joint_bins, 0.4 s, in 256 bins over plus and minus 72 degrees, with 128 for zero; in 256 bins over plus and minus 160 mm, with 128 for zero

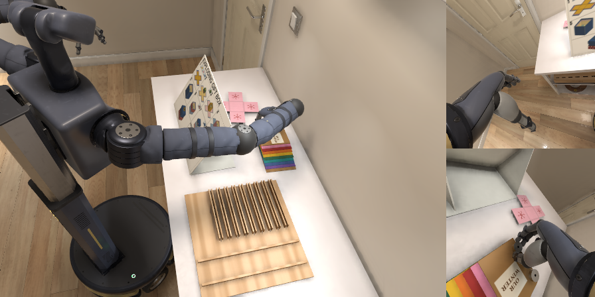R joints 79 37 -91 38 129 -74 -88, 648 -318 60, 0 0 -100, 18 98 1, 21, tips 15 29 124, 24 66 125, 6 63 126, -10 40 66, -21 39 60. L joints 61 124 -42 143 100 -58 30, 317 374 282, 0 0 -100, -100 0 0, 96, tips 15 12 123, 21 -106 124, 4 -106 125, -13 -107 122, -28 -104 102. Torso joints 666. Base. Camera -168 -729 1002, 50 38 -78, 66 -75 6

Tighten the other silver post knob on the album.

128 135 128 141 126 139 141 12 128 131 128 128 126 128 128 127 128 128 128 125 129 128 125 128 128 128 128 128 128 128 255 128 128 128 128 128 128 128 128 128 128 128 128 128 128 128 128 128 128 128
